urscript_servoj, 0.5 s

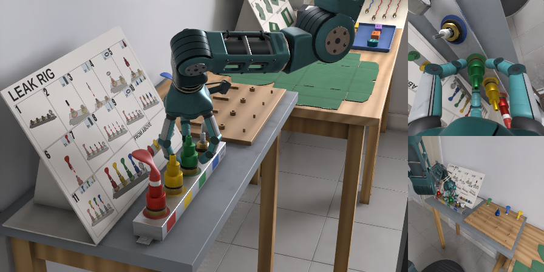R joints -29 12 85 -40 -105 -84, 420 113 56, 0 0 -100, -26 96 0, 42, tips 0 -29 152, 25 15 152, -26 15 152. Torso joints 842. Base. Camera 262 1167 605, 11 -90 -43, -99 -12 0
servoj([-0.5138, 0.2107, 1.4883, -0.7004, -1.8299, -1.4658])
rq_move(183)
set_thumb([0.000, -0.029, 0.152])
set_index([0.025, 0.015, 0.152])
set_middle([-0.026, 0.015, 0.152])
set_torso([0.842])
set_base([0.000, 0.000, 0.0000])

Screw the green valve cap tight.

servoj([-0.4708, 0.0282, 1.7235, -0.5236, -1.2879, -2.2725])
set_index([0.025, 0.014, 0.152])
